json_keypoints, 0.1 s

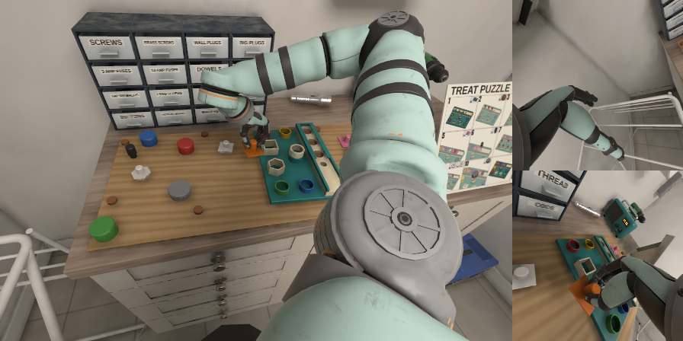R 377 -454 100, 1 0 -100, -33 -95 0, 12, tips 13 26 104, 21 51 105, 5 51 105. L 481 202 369, 0 0 -100, -100 0 0, 81, tips 13 10 103, 18 -89 104, 3 -90 105. Base. Head -52 42. Camera 96 -66 489, 39 -58 -72, -78 -62 8
{"right": {"points": [376.4, -454.5, 220.3, 382.4, -438.9, 100.4, 371.9, -469.6, 100.2], "thumb": [13.0, 25.9, 103.7], "index": [20.7, 50.9, 105.1], "middle": [5.1, 50.8, 105.1]}, "left": {"points": [481.0, 202.0, 488.8, 430.5, 201.9, 368.9, 531.1, 202.0, 368.8], "thumb": [12.7, 10.3, 103.3], "index": [17.8, -89.0, 104.3], "middle": [3.4, -89.5, 105.2]}, "base": [0.0, 0.0, 0.000], "head": [-0.899, 0.738]}

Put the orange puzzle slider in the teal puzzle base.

{"right": {"points": [340.0, -488.5, 222.1, 343.5, -479.4, 102.1, 336.1, -498.1, 102.1], "thumb": [14.0, 40.5, 98.9], "index": [19.0, 43.2, 102.4], "middle": [4.9, 43.3, 102.0]}, "left": {"points": [480.4, 202.1, 489.1, 430.0, 201.9, 369.1, 530.6, 202.1, 369.0]}, "base": [0.1, 0.0, 0.000], "head": [-0.897, 0.737]}
